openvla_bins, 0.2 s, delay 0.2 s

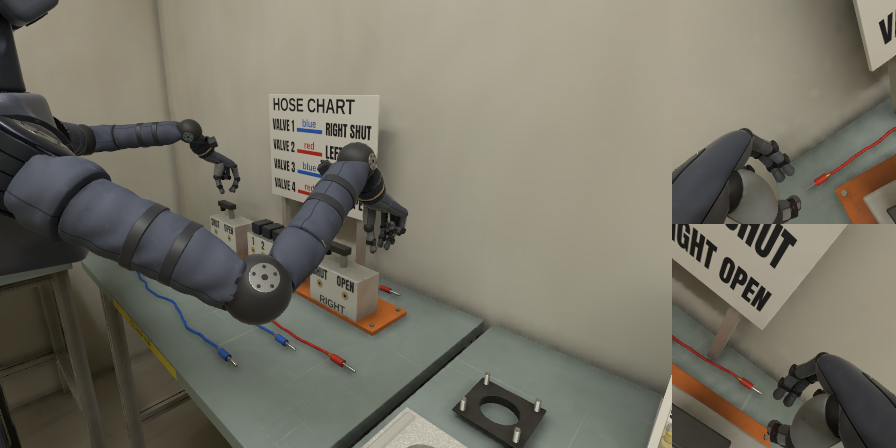R 94 46 854, -2 95 31, 69 -21 69, 22, tips 15 28 124, 24 65 125, 6 65 125, -10 40 66, -21 39 59. L -367 -117 1306, -1 95 31, -69 21 -69, 22, tips 15 -29 124, 23 -65 125, 7 -66 125, -10 -40 66, -22 -39 60. Base. Camera 465, 1 -95 -31

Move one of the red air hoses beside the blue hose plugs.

137 144 149 128 128 128 57 128 128 128 128 128 128 128 128 128 128 128 128 128 128 128 134 147 143 128 128 128 58 128 128 128 128 128 128 128 128 128 128 128 128 128 128 128 128 128 128
